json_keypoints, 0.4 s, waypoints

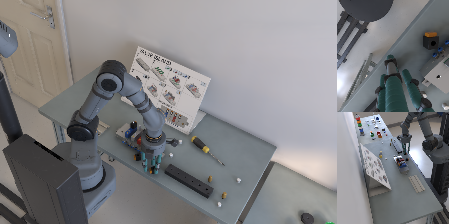R 308 -137 899, 0 0 -100, 14 99 0, 38. Base. Camera -434 -607 2087, 63 35 -69, 55 -83 7
{"arm": {"points": [307.5, -137.6, 1018.7, 303.5, -166.2, 898.6, 311.7, -108.7, 898.7]}, "base": [0.0, 0.0, 0.000]}

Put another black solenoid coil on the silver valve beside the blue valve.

{"arm": {"points": [308.1, -136.7, 1018.8, 305.0, -156.6, 898.9, 310.5, -117.9, 898.7]}, "base": [0.0, -0.1, 0.000]}
